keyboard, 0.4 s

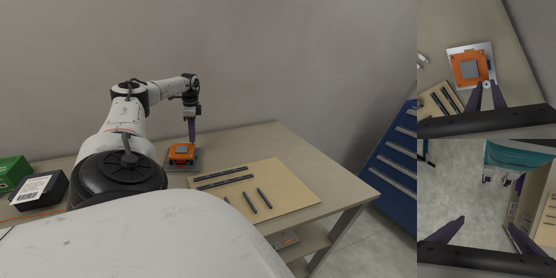R 319 188 -83, 0 100 0, -34 0 94, 128. L -76 445 700, 0 100 0, 3 0 100, 23. Base. Head 70 33. Camera 1393, 0 54 84, 100 0 0

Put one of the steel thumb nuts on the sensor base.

L> f2 s3 x23
